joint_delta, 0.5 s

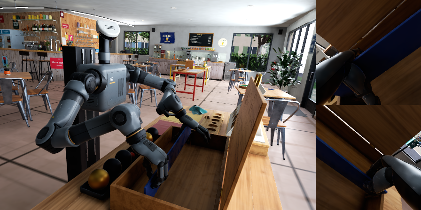R joints -1 50 17 114 47 -81 12, 512 -486 108, 0 0 -100, 99 -10 0, 0, tips 16 37 123, 24 53 125, 6 54 124, -13 54 121. L joints 69 34 -80 105 30 -74 86, 576 -66 64, 9 -1 -100, -99 15 -9, 96, tips 17 37 106, 32 -130 106, 6 -131 108, -20 -131 104. Torso joints 570. Base. Camera 658 -1013 495, -26 93 -26, 96 29 6

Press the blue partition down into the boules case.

R511509502501508488505501t506536482i498479490m500490495r501493497 L498491499479514505495499t500503495i500501500m500500500r500500500 B500500501
